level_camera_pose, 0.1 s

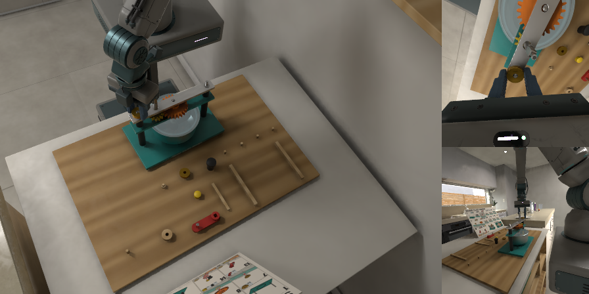R -132 764 525, 0 100 -1, 87 -1 -48, 29. Base. Camera 954, 9 87 49, 99 -11 0
R467691381500600499587499452029 B500500500

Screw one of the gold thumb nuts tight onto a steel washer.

R467691381500600499587499452045
